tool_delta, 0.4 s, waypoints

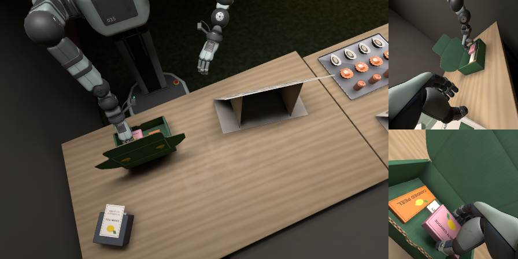R -329 870 303, 0 100 1, 34 0 -94, 50, tips 12 8 105, 18 70 105, 3 70 105, -10 70 102. L -6 757 575, -10 97 -24, 40 26 88, 31, tips 12 -18 104, 18 -61 105, 3 -61 105, -11 -61 102. Base. Camera 1732, -6 93 36, 100 6 0

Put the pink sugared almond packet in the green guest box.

R504498541500500500485t500521497i500487499m500495499r500497500 L500499500500500500499t500500500i500500500m500500500r500500500 B500500500
